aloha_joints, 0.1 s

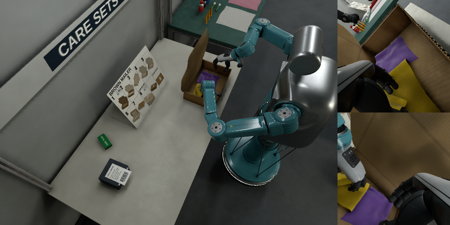R joints 89 38 -78 130 49 -98 85, 463 -114 161, 0 0 -100, 100 0 0, 38, tips 15 20 125, 21 73 125, 4 74 125. L joints 71 26 -75 94 63 -57 -11, 517 15 29, 12 7 -99, -29 96 3, 44, tips 15 -18 124, 21 -76 126, 4 -76 125. Torso joints 257. Base. Camera 341 915 1228, 22 -48 -85, -90 -43 0
[1.242, 0.447, -1.316, 1.638, 1.106, -0.992, -0.194, 0.45, 0.015, -0.018, 0.124, 0.021, -0.076, 0.126, 0.004, -0.076, 0.125, 1.546, 0.664, -1.360, 2.263, 0.854, -1.709, 1.477, 0.40, 0.015, 0.020, 0.125, 0.021, 0.073, 0.125, 0.004, 0.074, 0.125, 0.257, 0.000, 0.000, 0.000]

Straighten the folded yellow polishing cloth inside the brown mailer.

[1.243, 0.447, -1.315, 1.634, 1.109, -0.992, -0.198, 0.37, 0.015, -0.021, 0.124, 0.021, -0.071, 0.126, 0.004, -0.071, 0.125, 1.546, 0.664, -1.360, 2.263, 0.854, -1.709, 1.477, 0.40, 0.015, 0.020, 0.124, 0.021, 0.074, 0.125, 0.004, 0.074, 0.125, 0.257, 0.000, 0.000, 0.000]
